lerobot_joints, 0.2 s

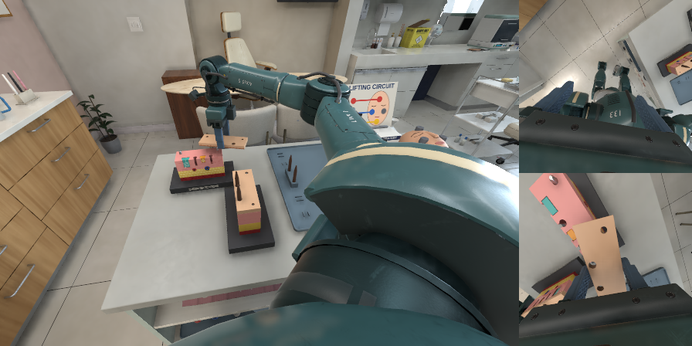R joints 90 57 -85 66 -92 95 -21, 534 -454 1033, 0 0 -100, 49 -87 0, 56. L joints 153 34 -93 95 -31 114 -106, 257 130 1388, 0 0 -100, 0 -100 0, 110. Torso joints 441. Base. Head -52 40. Camera 82 -67 1379, 47 -60 -64, -79 -62 0
{"right_j1.pos": 89.9, "right_j2.pos": 57.2, "right_j3.pos": -84.7, "right_j4.pos": 65.8, "right_j5.pos": -92.2, "right_j6.pos": 94.7, "right_j7.pos": -20.8, "right_grip.pos": 51, "left_j1.pos": 153.4, "left_j2.pos": 33.5, "left_j3.pos": -92.7, "left_j4.pos": 94.6, "left_j5.pos": -31.1, "left_j6.pos": 114.2, "left_j7.pos": -106.4, "left_grip.pos": 100, "t1.pos": 441.3, "forward.pos": 0.0, "left.pos": 0.0, "turn_left.pos": 0.0, "pan.pos": -51.9, "tilt.pos": 39.9}

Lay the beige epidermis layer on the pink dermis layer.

{"right_j1.pos": 89.8, "right_j2.pos": 53.2, "right_j3.pos": -85.4, "right_j4.pos": 63.8, "right_j5.pos": -92.1, "right_j6.pos": 94.0, "right_j7.pos": -26.4, "right_grip.pos": 38, "left_j1.pos": 153.3, "left_j2.pos": 34.0, "left_j3.pos": -92.7, "left_j4.pos": 95.6, "left_j5.pos": -31.1, "left_j6.pos": 113.6, "left_j7.pos": -106.2, "left_grip.pos": 100, "t1.pos": 444.9, "forward.pos": -0.1, "left.pos": 0.1, "turn_left.pos": 0.0, "pan.pos": -51.9, "tilt.pos": 39.9}
